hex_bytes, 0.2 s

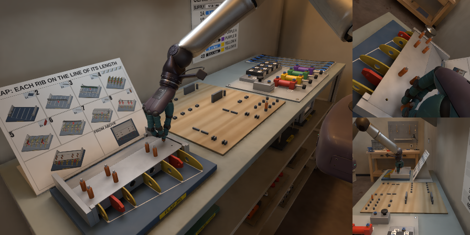R -62 356 598, 1 100 -4, -68 -2 -73, 2, tips 15 39 124, 24 55 126, 6 56 125, -10 42 58, -22 41 52. Base. Camera 444, -3 46 89, 100 7 0

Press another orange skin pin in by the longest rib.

7FF801808800800800FFF7F77F28088047F37FD800800800800800800800800800800800800
